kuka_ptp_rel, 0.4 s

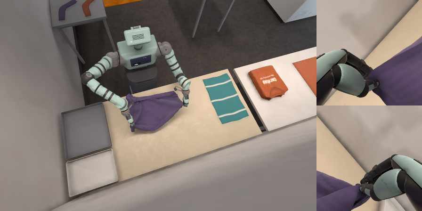R joints 118 69 -114 102 -131 43 -117, 620 -212 235, 22 3 -98, 97 12 22, 0, tips 15 37 103, 19 48 106, 6 43 104. L joints 48 25 5 108 67 -129 60, 579 254 218, 13 -1 -99, -99 3 -13, 0, tips 15 -36 102, 18 -48 105, 6 -45 104. Torso joints 229. Base. Camera 937 -126 1430, -32 12 -94, 29 96 3

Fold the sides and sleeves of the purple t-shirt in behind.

R: PTP_REL {A1 7.57, A2 8.15, A3 0.61, A4 6.73, A5 0.42, A6 1.90, A7 -3.31}
L: PTP_REL {A1 5.97, A2 2.29, A3 3.38, A4 4.08, A5 8.91, A6 -8.77, A7 5.66}
